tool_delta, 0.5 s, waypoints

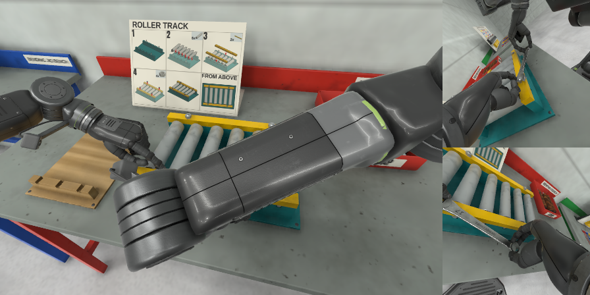R -12 373 181, 0 100 1, 60 0 80, 19, tips 15 31 124, 24 64 125, 6 65 125, -10 43 56, -22 42 51. L -206 384 325, 26 96 -5, -94 27 19, 0, tips 32 -78 95, 29 -110 121, 5 -40 64, -10 -38 59, -22 -37 55. Base. Camera 451, -2 71 70, 100 3 0

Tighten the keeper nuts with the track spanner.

R500487500500500508486t502517494i498489496m500490496r500500500l500500500 L499501501499500500500t500500500i499506502m500500500r500501500l500500500 B500500500
